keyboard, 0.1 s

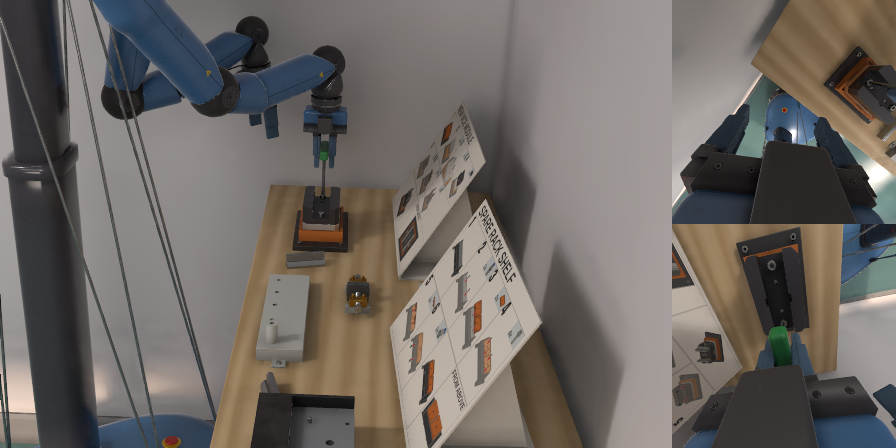R -2 685 1905, 0 100 0, -100 0 3, 22. L -147 650 2034, 11 99 6, 45 0 -90, 94. Base. Camera 1700, 1 40 92, 100 -4 0

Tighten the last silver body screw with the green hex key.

R> r5 q3 x22
